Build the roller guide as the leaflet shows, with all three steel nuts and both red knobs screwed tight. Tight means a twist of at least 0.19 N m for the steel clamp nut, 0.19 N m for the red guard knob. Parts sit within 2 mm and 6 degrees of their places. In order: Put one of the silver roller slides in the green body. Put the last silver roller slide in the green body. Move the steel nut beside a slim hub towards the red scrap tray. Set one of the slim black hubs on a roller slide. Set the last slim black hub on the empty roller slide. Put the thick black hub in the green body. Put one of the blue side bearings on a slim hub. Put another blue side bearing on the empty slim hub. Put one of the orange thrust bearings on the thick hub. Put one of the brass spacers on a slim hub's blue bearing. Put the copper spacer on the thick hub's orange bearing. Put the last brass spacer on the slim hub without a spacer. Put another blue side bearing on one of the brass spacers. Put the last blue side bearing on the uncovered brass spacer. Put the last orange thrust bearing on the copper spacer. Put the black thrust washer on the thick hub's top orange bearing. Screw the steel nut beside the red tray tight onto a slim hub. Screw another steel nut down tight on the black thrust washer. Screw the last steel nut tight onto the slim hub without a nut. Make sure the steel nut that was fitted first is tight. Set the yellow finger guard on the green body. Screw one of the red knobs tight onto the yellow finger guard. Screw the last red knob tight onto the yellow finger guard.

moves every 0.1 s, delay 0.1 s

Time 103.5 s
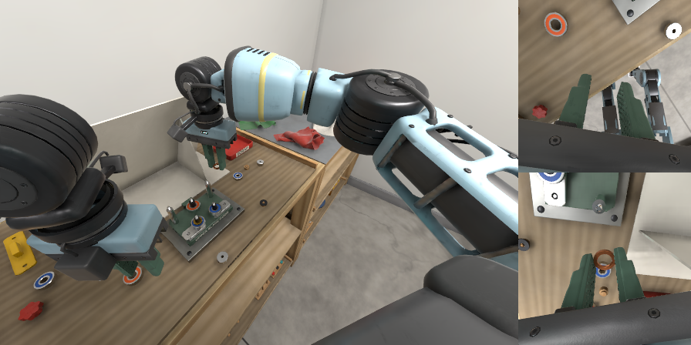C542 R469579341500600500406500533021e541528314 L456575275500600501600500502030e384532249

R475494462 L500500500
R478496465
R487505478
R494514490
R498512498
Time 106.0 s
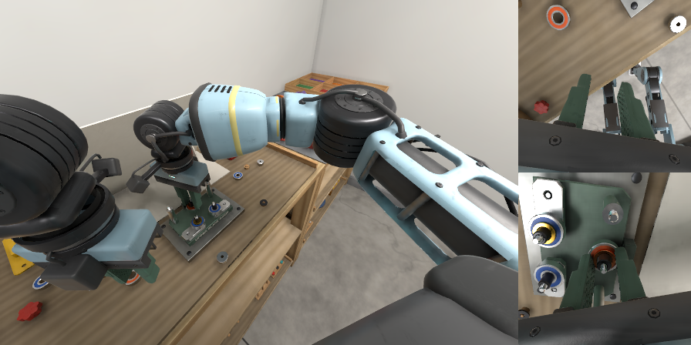C542 R458593324500600500406500533038e534533313 L456574275500600500600500502037e384532249

hold
R500498500
R500488500
R501479501 L499501501
R507477509 L492503506501499500500
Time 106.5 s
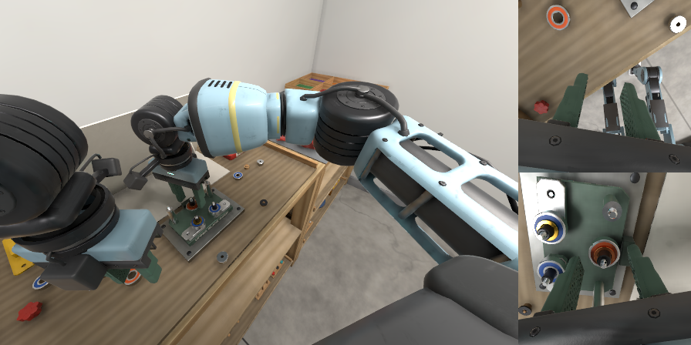C542 R458588324500600500406500533048e534531313 L456574275500600500600500502037e384532249

R515481521 L484506513502498500500
R524491535 L476510521504496500500
R530501543500502500500 L469514527505495501500
R527505539498515501500 L465515530506494501500
R520503530496528502500 L464515531507493501500e487508483
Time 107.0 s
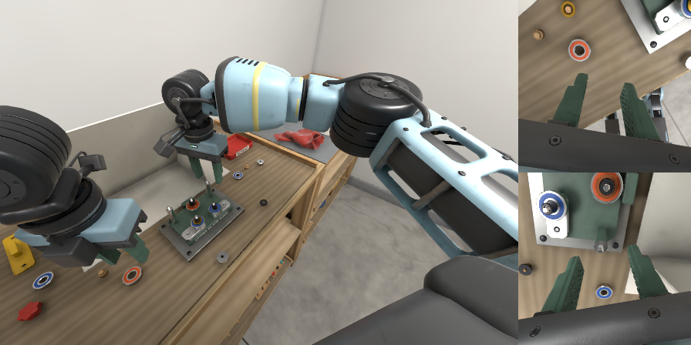C542 R470584341499600499409500541048e543530315 L442580287499600507600500509037e378538242

R515502524496534502500 L465515530507493501500e489507485
R513502521497536503500 L469515527507494501500e492507488
R512503520497536504500 L479517519505496501500e495510493
R511502520497535504500 L490516510e497509496
R512504520498535504500 L496512503501499500500
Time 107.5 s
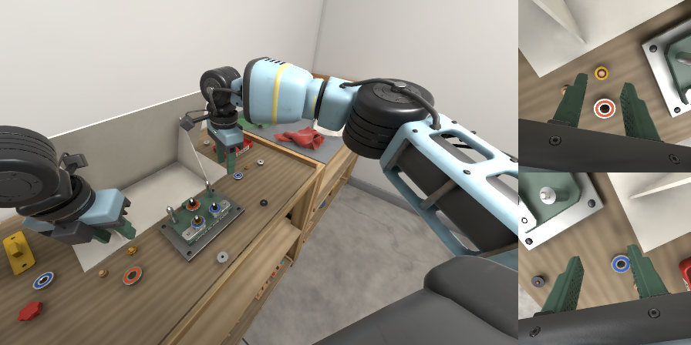C542 R477586353491599495454500589048e549533317 L429589298497599516598500518037e374542237

R512503521499534505500
R510511515499528504500
R506514510500521503500
R503511505500512502500
hold
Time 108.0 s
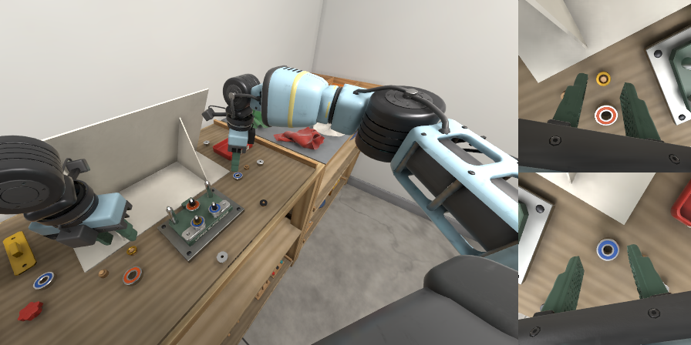C542 R482591360483599500498500600048e556535318 L428590299497598517598500519037e374543237

hold
hold
R500500500 L501509500
L501518500
L501522500
L500520501
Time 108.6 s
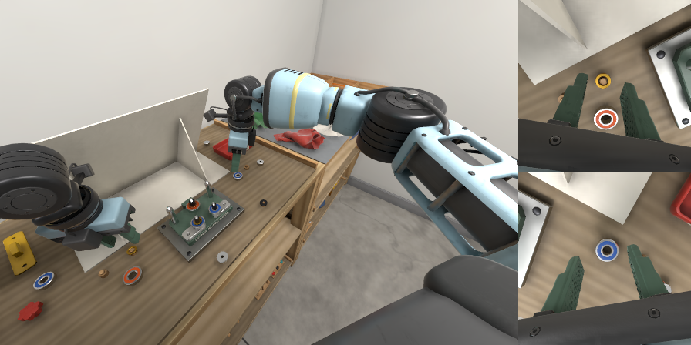C542 R482591360483598500498500600048e556536318 L428595299497599517598500519037e374546237

L500517501
L500512500
hold
L500501500
hold
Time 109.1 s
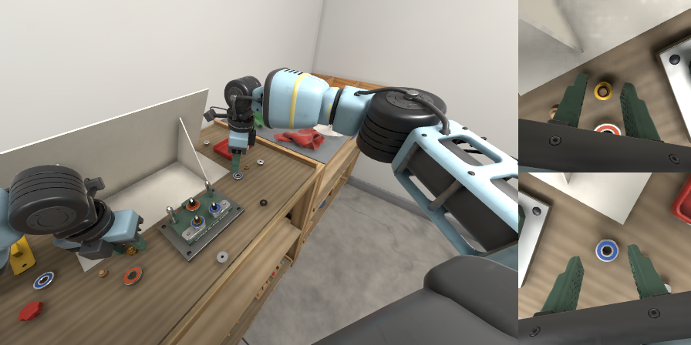C542 R482591360483598500498500600048e556535319 L428602299497598517598500519037e374549237

hold
L500500500500500500463
hold
hold
hold
hold
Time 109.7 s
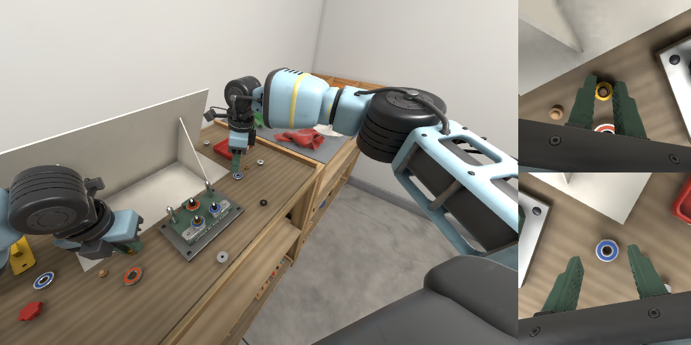C542 R482591360483598500498500600048e556536319 L428602299497598517598500519019e374549237

hold
L499494500
L499483499
L503470501e502483504
L510460505e507476511
L520459511e514479521
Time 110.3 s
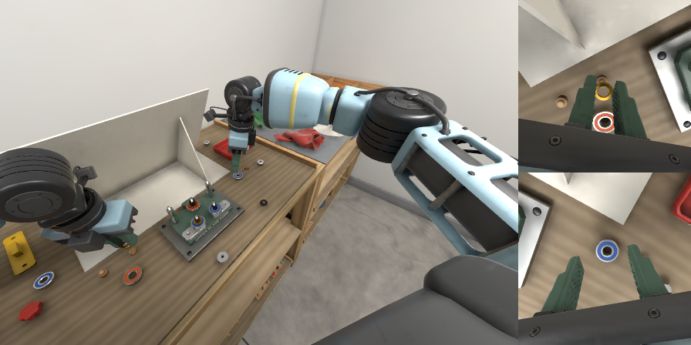C542 R482591361483598500498500600048e556536319 L430590300497598517598500519019e375543239

Re500498500 L532466517e524481531
L542475521
L546482524
L548490524
L549492525
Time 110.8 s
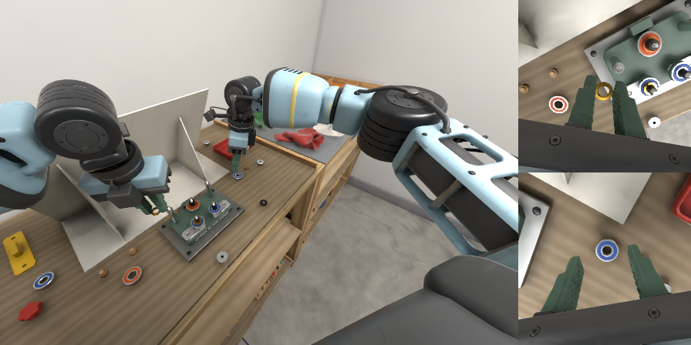C542 R482591360483598500498500600048e556535318 L452577311497599516598500519019e392535257

L547494523
L545494522e541492524
L534500517e532496517
L519511509e517502509
L506515503e504508503
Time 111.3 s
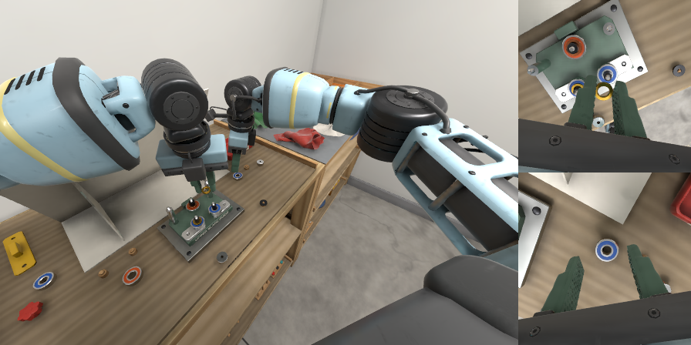C542 R482591360483598500498500600048e556535318 L472577321497599517598500519019e410533269

L500508501e500506501
L499503500e499503500
Le500499500
L500500500
hold
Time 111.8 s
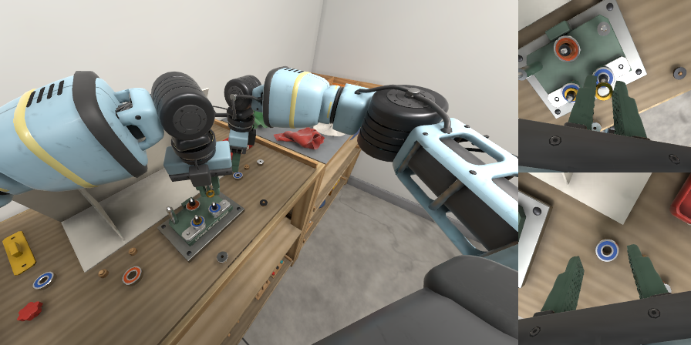C542 R482591360483598500498500600048e556535318 L472579321497598517598500519019e410534269

hold
R500510501 L500507500
R501521501 L501514500
R501525501 L501516500
R500521502 L500513500
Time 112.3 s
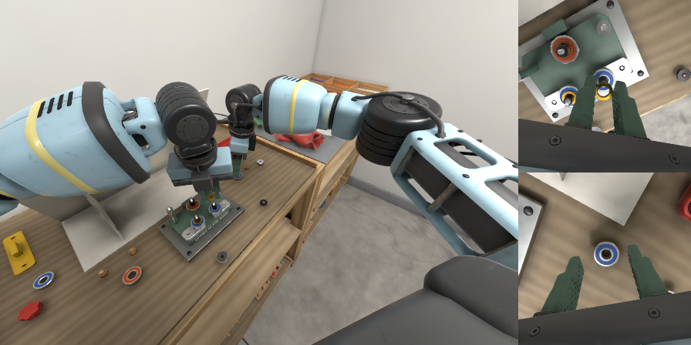C542 R482598361483598500498500600048e556538319 L473584321497599517598500519019e410537269

R499516501 L500512500
R499511501 L500512500
R500506500 L500512500
R500502500 L500511500
L500507499
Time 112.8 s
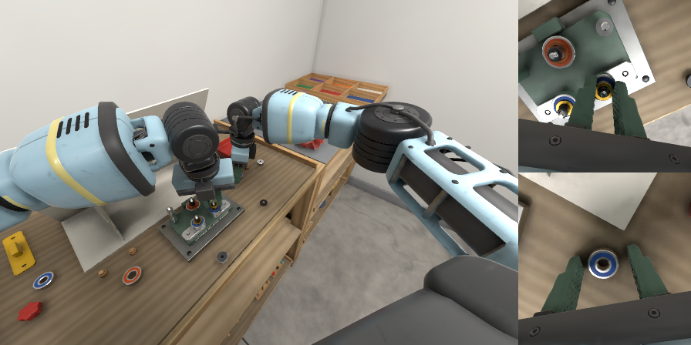C542 R482603361483598500498500600048e555541319 L472590321497598517598500519019e410541269

L500503499
R500500500
hold
R500500500500500500460 L500500500500500500530
R500500500500500500460
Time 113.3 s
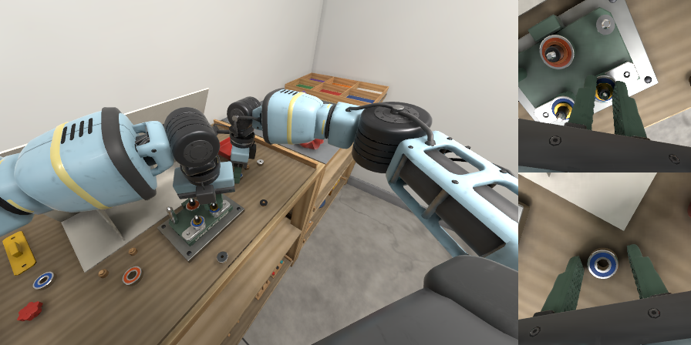C542 R482603361483598500498500600048e555541319 L472591321497598517598500519021e410541269

R500500500500500500460
hold
hold
R500500500500500500460
hold
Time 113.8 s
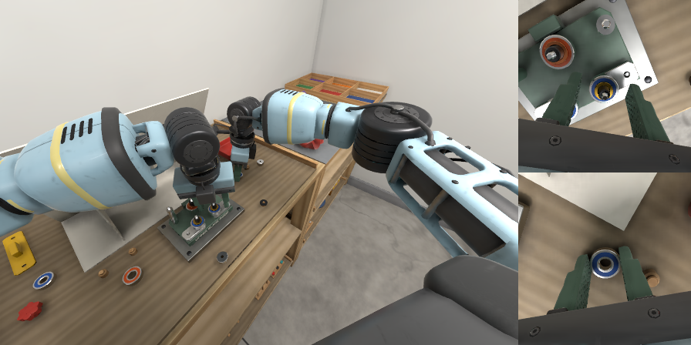C542 R482603361483598500498500600030e555541319 L472591321497598517598500519049e410541269

hold
L500498500
L500488500
R500498500 L498477499
R500490500 L489472494e492483495
R500480498 L478473488e480483488
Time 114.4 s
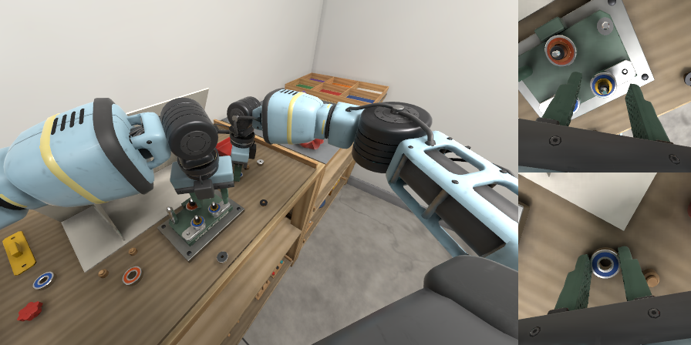C542 R482602361483598500498500600030e555540319 L472584320497598517598500519049e408537268

R497472489 L466482480
R494469479 L458493475
R493471468 L455500473
R492474461 L455503472
R491477458 L456505473e464503465
